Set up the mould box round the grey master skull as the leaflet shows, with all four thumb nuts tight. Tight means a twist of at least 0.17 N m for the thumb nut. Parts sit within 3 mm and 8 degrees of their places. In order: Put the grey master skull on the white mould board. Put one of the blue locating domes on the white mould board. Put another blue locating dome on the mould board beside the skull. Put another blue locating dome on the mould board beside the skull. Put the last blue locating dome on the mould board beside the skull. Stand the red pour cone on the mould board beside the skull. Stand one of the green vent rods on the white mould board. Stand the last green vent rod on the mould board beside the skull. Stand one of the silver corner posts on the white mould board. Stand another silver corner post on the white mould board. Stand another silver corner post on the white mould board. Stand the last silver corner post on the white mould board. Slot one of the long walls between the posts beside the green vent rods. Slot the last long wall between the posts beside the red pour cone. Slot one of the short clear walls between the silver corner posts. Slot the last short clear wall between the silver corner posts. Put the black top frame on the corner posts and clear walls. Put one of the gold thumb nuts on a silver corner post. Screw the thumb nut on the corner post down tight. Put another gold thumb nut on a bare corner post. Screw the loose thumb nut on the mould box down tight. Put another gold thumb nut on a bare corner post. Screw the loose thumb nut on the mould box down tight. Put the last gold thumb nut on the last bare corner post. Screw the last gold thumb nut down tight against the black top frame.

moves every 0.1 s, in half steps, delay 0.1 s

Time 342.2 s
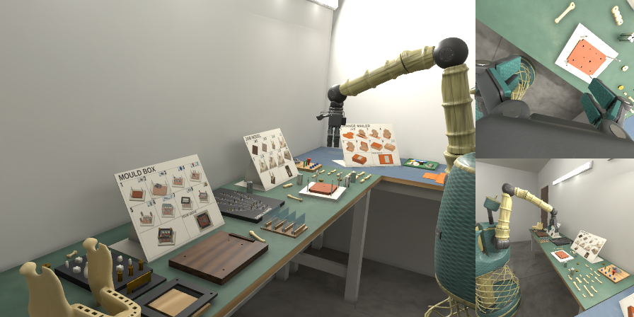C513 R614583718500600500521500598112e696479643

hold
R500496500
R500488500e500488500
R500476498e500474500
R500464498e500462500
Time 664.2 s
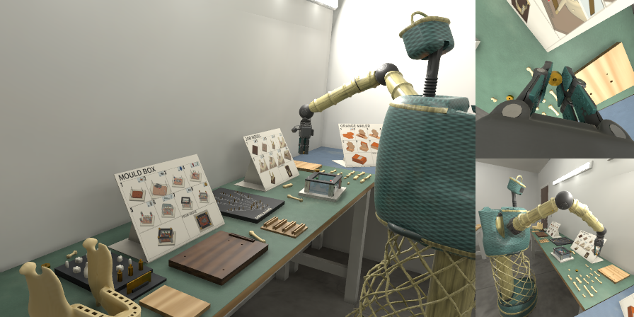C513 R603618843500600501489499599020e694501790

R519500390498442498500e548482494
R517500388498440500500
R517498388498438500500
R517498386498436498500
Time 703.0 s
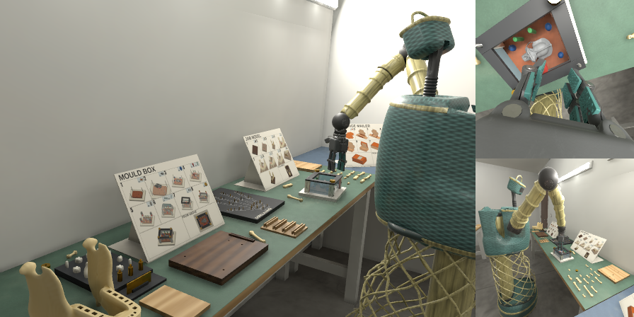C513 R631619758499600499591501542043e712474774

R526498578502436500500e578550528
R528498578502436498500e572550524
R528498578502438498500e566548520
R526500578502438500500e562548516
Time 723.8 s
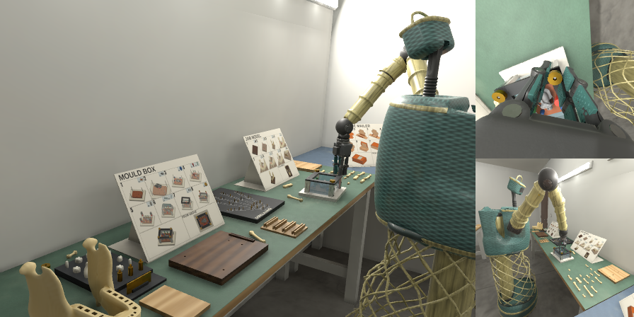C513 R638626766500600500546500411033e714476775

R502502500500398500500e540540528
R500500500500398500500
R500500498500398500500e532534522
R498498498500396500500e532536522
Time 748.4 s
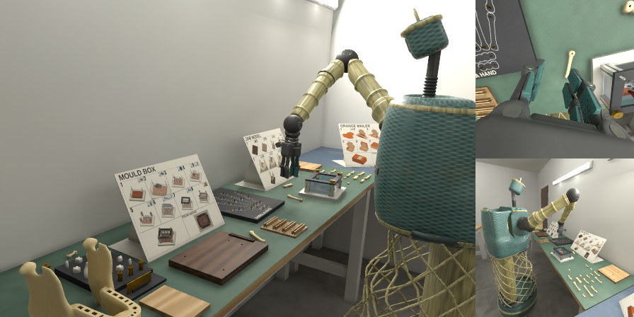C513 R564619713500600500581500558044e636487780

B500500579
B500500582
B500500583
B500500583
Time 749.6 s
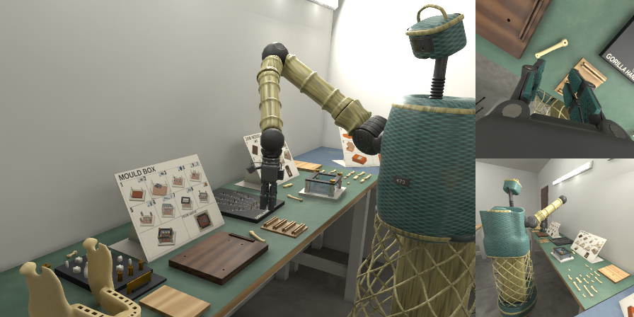C513 R535619602500600500518500598044e540487701

B500500583
B500500582
B500500581
B500500577
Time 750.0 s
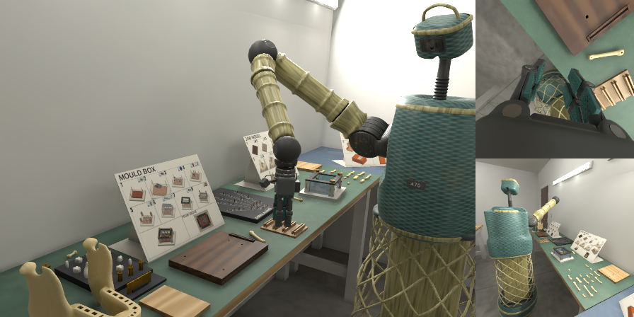C513 R545619565500600500493500600044e525487662

B500500575
B500500574
B500500571
R500500500 B500500568
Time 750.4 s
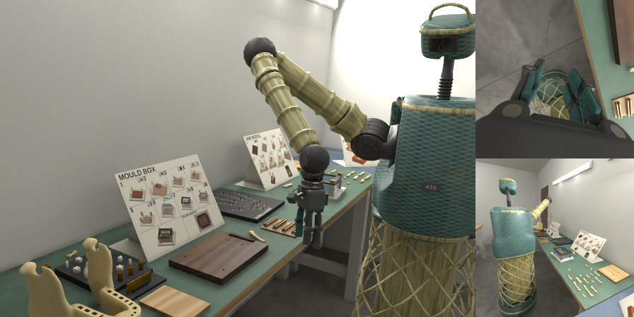C513 R561619534500600500470500595044e520487624

B500500564
B500500561
B500500557
B500500554
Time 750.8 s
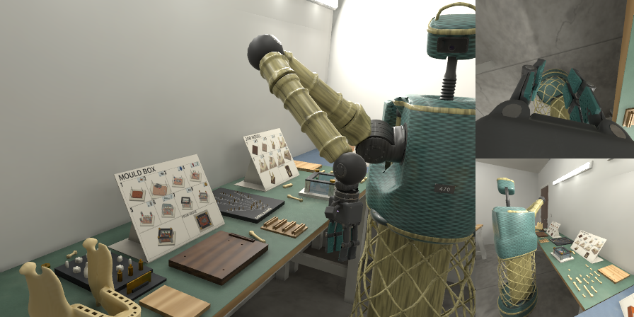C513 R580619512500600500452500588044e523487591

B500500551
B500500546
R500498502 B500500541
B500500537
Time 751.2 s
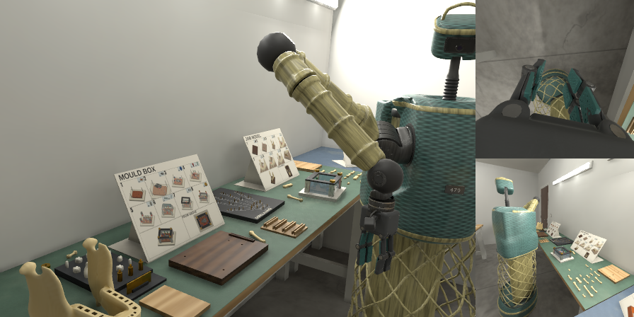C513 R598619497500600500440500580044e530487566

R500500502 B500500533
B500500528
B500500523
B500500519
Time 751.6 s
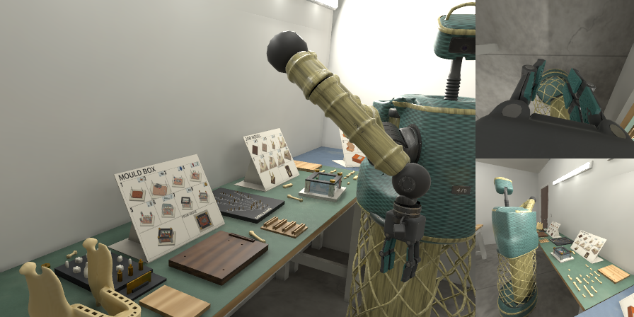C513 R610619490500600500433500574044e536487551

B500500514
R498500502 B500500509
B500500505
B502500499
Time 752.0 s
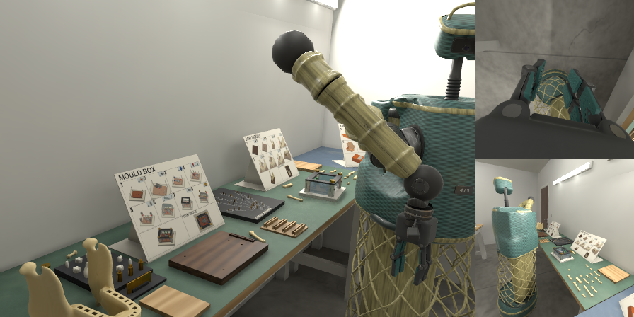C513 R615619487500600500430500571044e539487544

R502498500 B507500491
B512500482
B518500474
R498500500 B525499466
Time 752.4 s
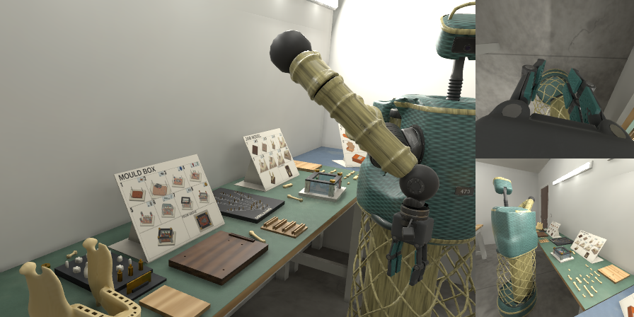C513 R609619486500600500433500574044e536487546

B530499457
B535499452
R500500500 B540498446
R500500500 B544498438
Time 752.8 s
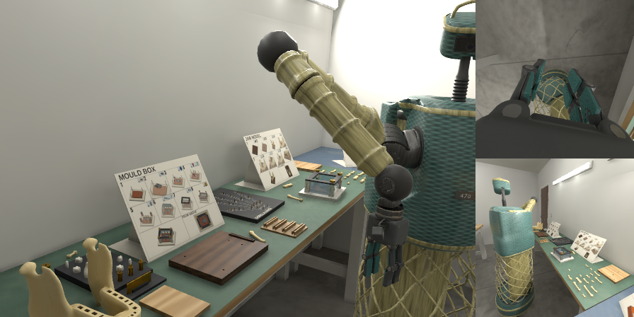C513 R590619483500600500445500583044e527487554

B548497434
B552497429
B555496426
R500500500 B557496423
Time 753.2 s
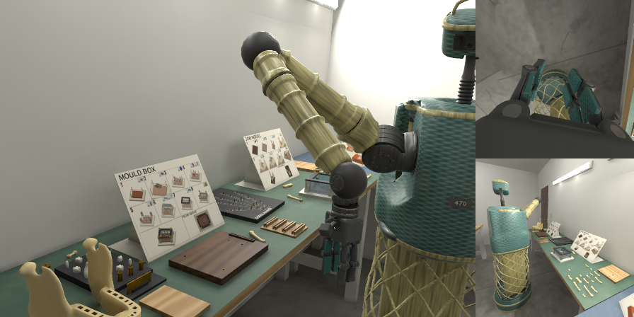C513 R566619484500600500461500592044e518487563

B558496422
B559496420
B561495418
B560495418
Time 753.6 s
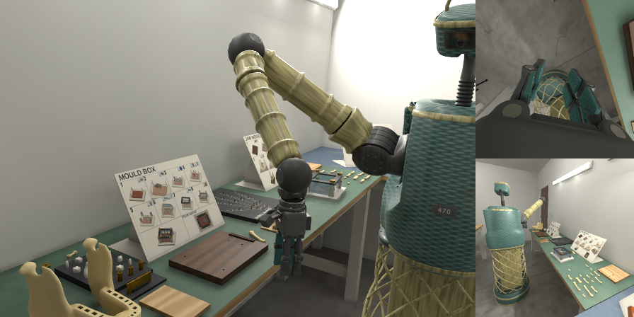C513 R530619494500600500488500599044e506487585

B559495421
B557496424
B556496426
B553496428
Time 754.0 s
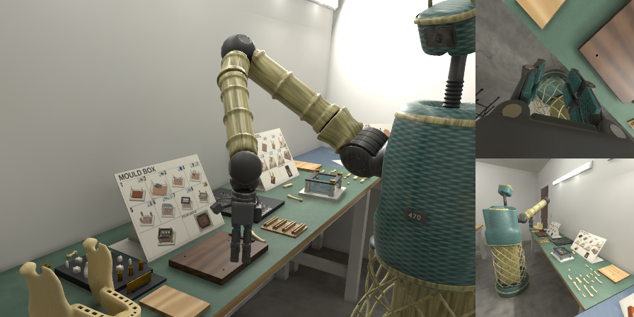C513 R506619507500600500509500600044e501487599

B550496432
B547497438
B542497445
B537497450
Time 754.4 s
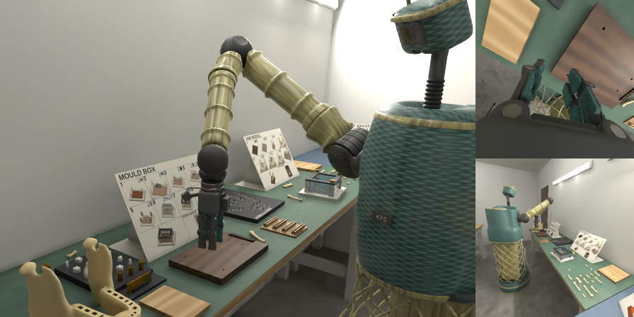C513 R486619524500600500529500596044e500487616

B532498457
R502498498 B527498466
B521499473
B515499481
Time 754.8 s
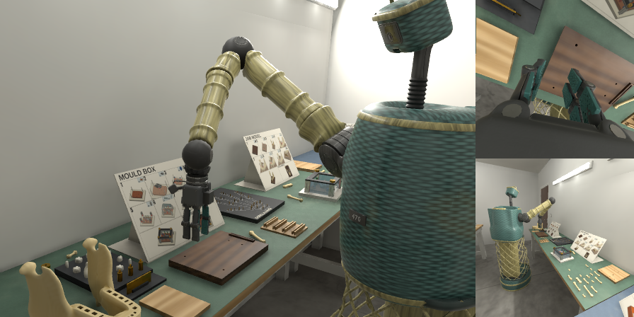C513 R475619537500600500541500591044e501487627

B509499487
R502498498
hold
R502500498
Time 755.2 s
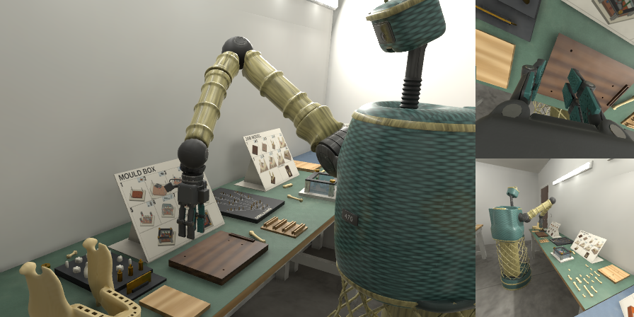C513 R472619539500600500543500590044e501487629

hold
hold
hold
hold
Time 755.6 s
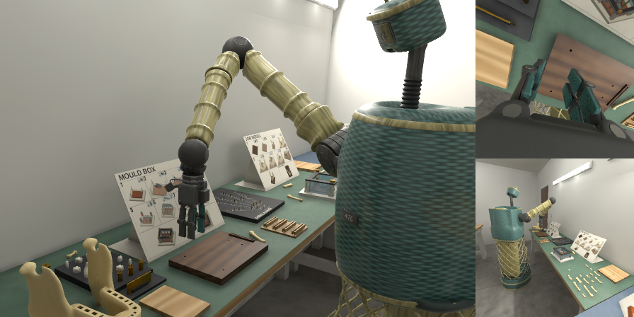C513 R473619540500600500543500590044e501487630

hold
R480500496500494500500
R458500494500486500500
R434500492500478500500e478520494
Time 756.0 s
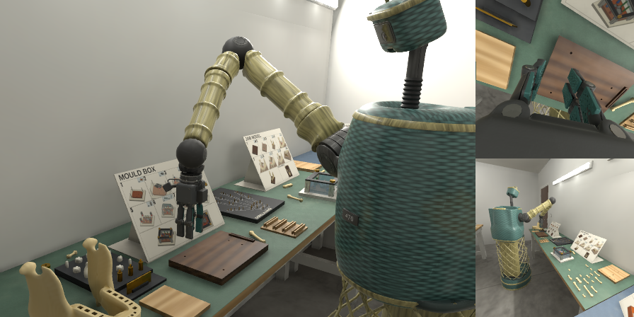C513 R468619539500600500539500592044e500488629

R416498491500470500500e472528494
R406500489500462500500e466532488
R398500487500456500500e464534482
R394500487500454500500e464532480
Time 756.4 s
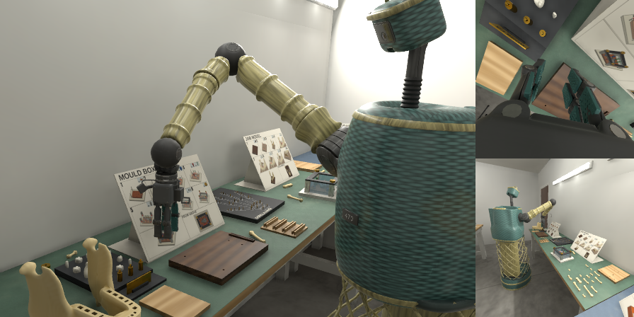C513 R448619537501600500512500599044e492495626

R394500487500452502500e462534476
R392500487500450502500e462534474
R392500487498448502500e462536470
R392498487498448502500e462536468
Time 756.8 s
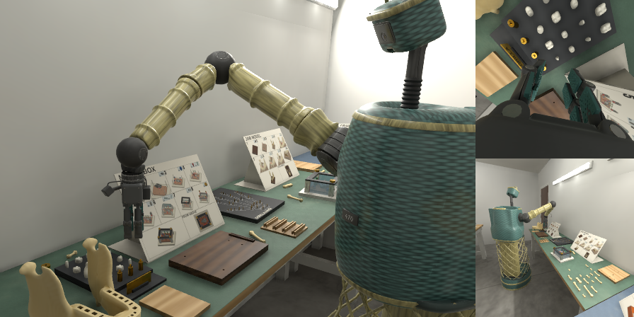C513 R424619535501600500474500597044e484503620

R392498487500448502500e460536462
R394500487500448502500e460536458
R392500485500448502500e460538454
R394500487500450502500e462540452
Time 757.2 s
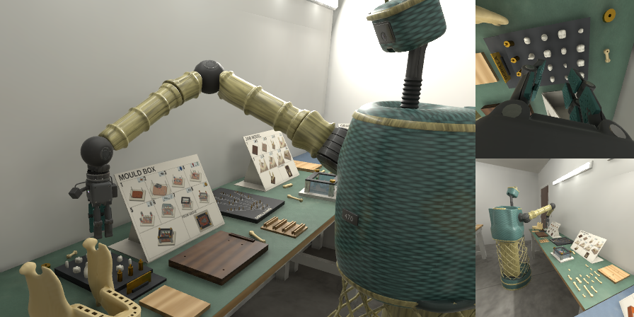C513 R400619532501600500439501579044e475511611

R396502487500452502500e464542450
R404506487498458502500
R412510489498464504500
R420518490500468504500
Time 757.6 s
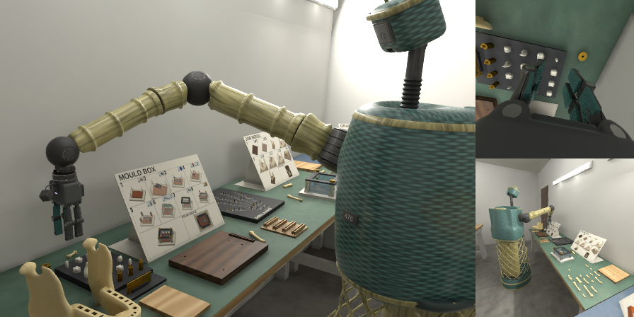C513 R381620530502600500419501558044e468518602

R432524490500474502500
R448532492500482502500
R462536494500488504500e484536472
R478538496500494504500e486536484
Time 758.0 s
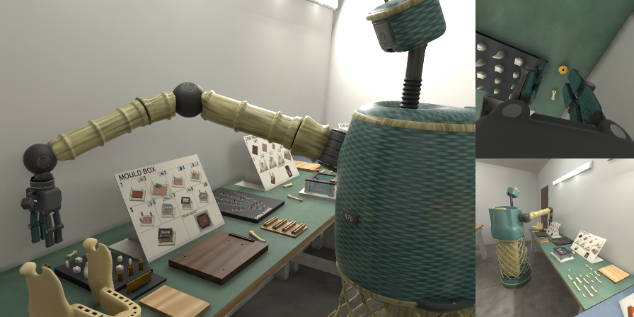C513 R367627528501600500409501542044e461529589

R488542498
R496540498
R500534498
R502524498
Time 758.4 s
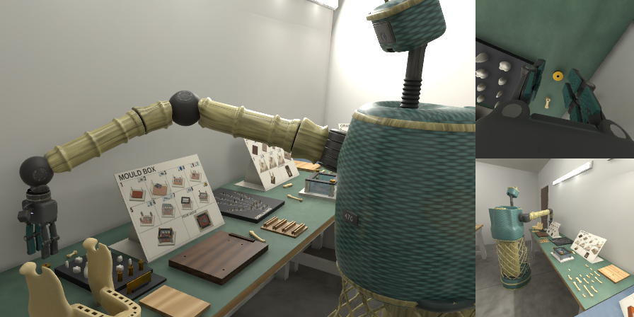C513 R365635528500600500409500541044e460534588

R500516498
hold
R502502500
hold
